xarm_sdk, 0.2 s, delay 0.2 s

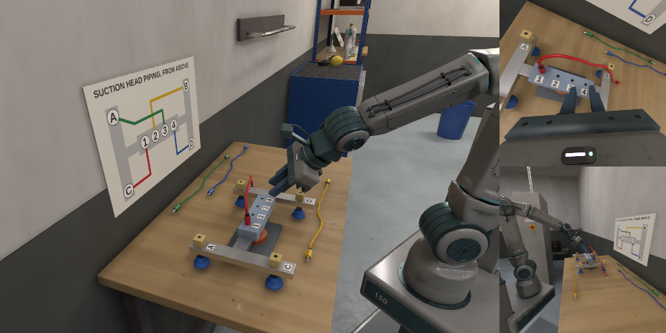R 347 -302 142, 29 -58 -76, -60 -73 33, 24. Base. Camera 776 163 525, -54 -71 -46, -80 60 0
arm.set_servo_cartesian([347.3, -302.1, 141.8, 156.5, -33.9, -25.9])
arm.set_gripper_position(182)
base.move(0.0, 0.0, 0.0)

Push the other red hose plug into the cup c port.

arm.set_servo_cartesian([312.2, -337.3, 141.4, 146.6, -18.2, -6.4])
base.move(0.2, 0.0, 0.0)
